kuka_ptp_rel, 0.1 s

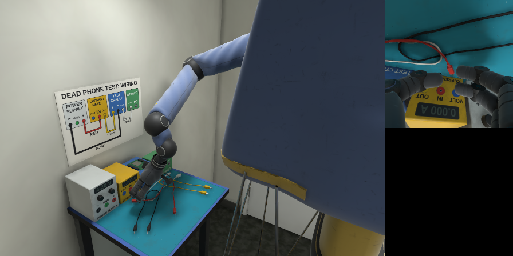R joints 73 16 -117 116 -65 -56 82, 574 52 51, 46 11 -88, -23 97 0, 19, tips 0 -21 158, 15 20 160, -15 20 159. Torso joints 913. Camera -67 614 660, 53 -77 -35, -82 -57 1

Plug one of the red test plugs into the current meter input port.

PTP_REL {A1 0.33, A2 0.07, A3 0.92, A4 -1.33, A5 -0.31, A6 4.38, A7 -1.71}
GRIP(19.4)
